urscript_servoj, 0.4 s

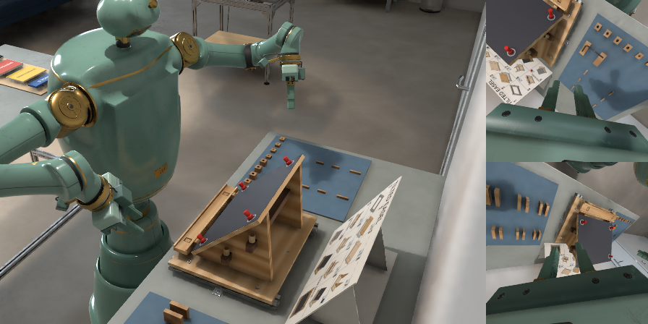R joints 43 90 -25 110 -89 96 -47, 393 -373 315, 20 52 -83, -67 69 27, 32. L joints 37 66 -7 121 132 -118 -75, 414 325 293, 29 -37 -88, -35 82 -46, 29. Torso joints 389. Base. Camera 995 -966 1037, -41 71 -56, 86 52 2
servoj([0.7569, 1.5672, -0.4284, 1.9232, -1.5605, 1.6701, -0.8257]) # right
rq_move(181) # right
servoj([0.6507, 1.1560, -0.1211, 2.1043, 2.2999, -2.0624, -1.3155]) # left
rq_move(187) # left
set_torso([0.389])
set_base([0.000, 0.000, 0.0000])

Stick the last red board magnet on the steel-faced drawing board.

servoj([0.7582, 1.5643, -0.4273, 1.9223, -1.5651, 1.6743, -0.8255]) # right
servoj([0.4954, 1.2106, 0.0288, 2.0582, 2.3389, -2.0534, -1.4544]) # left
